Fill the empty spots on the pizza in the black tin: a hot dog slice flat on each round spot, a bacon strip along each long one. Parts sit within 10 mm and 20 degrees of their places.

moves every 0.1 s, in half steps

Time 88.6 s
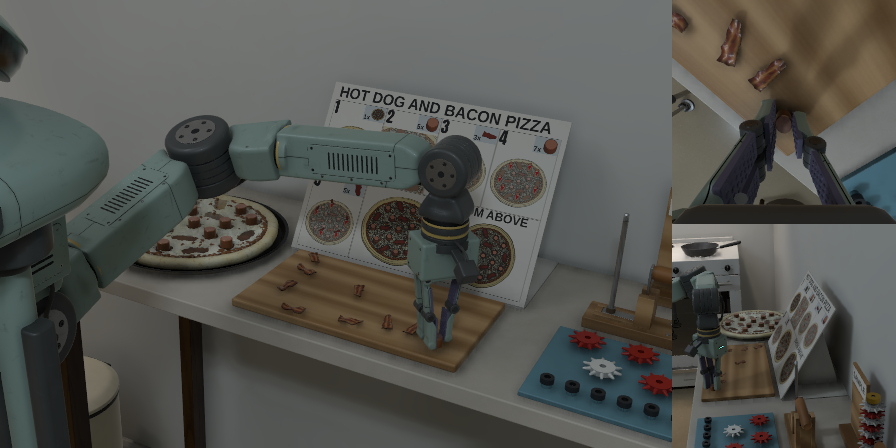C524 R537668535500600500595500532016e453618566

R460446531
R434460558
R415480575
R413496574
R412500570
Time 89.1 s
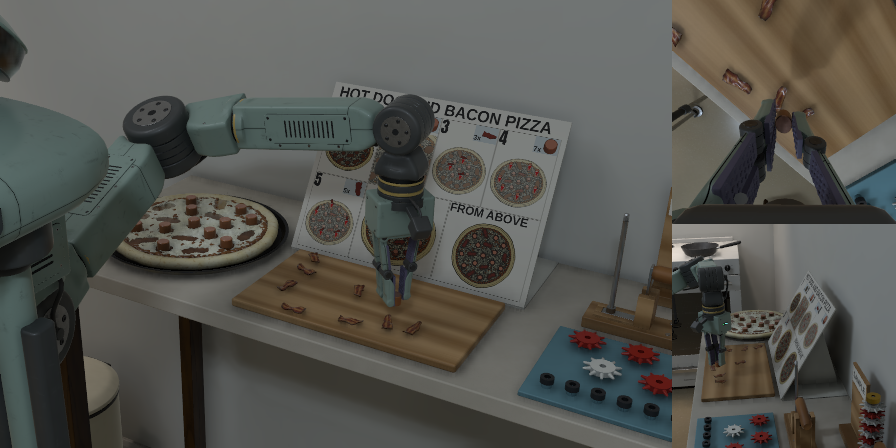C524 R520660549500600500595499532016e435614574

R411496570
R409496571
R412498572
R411502575
R413504574
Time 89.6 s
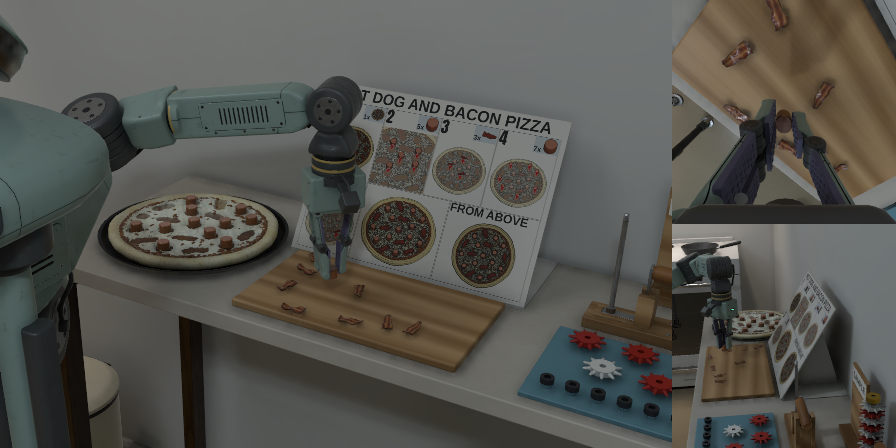C524 R497659568501600500595499532016e409616581

R413504574
R410500578
R410498578
R412498577
R414500578
